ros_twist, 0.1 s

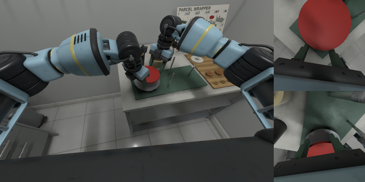R 606 -144 87, -15 19 -97, -76 -65 -1, 61. L 519 -44 89, 19 -20 -96, -75 -66 -1, 61. Base. Head -5 54. Camera 206 -6 441, 58 -5 -81, -8 -100 0

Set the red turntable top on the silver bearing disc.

right_twist: {linear: {x: 0.017, y: -0.030, z: 0.004}, angular: {x: -0.05, y: -0.05, z: -0.02}}
right_gripper: {position: 0.061}
left_twist: {linear: {x: -0.014, y: 0.011, z: 0.000}, angular: {x: 0.04, y: 0.05, z: -0.02}}
left_gripper: {position: 0.060}
cmd_vel: {linear: {x: 0.000, y: 0.000}, angular: {z: 0.00}}
head: {pan: 0.00, tilt: 0.00}
